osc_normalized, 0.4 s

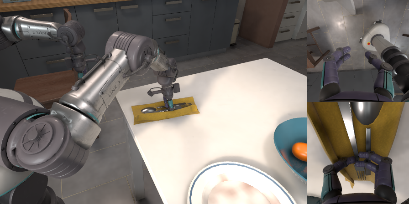R 446 -243 756, 7 -11 -99, 83 56 -1, 0, tips 0 -9 85, 8 7 86, -8 -1 83. L 330 24 867, 0 0 -100, -82 -58 0, 26, tips 0 19 96, 8 -18 96, -8 -19 96. Camera -131 -426 1220, 75 32 -58, 38 -92 -2

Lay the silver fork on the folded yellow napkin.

[0.000, 0.000, 0.000, 0.000, 0.000, 0.000, 0.58, 0.000, -0.040, -0.006, 0.000, 0.045, -0.014, 0.000, 0.081, 0.008, 0.000, 0.000, 0.000, 0.000, 0.000, 0.000, 0.38, 0.000, 0.000, 0.000, 0.000, 0.000, 0.000, 0.000, 0.000, 0.000]
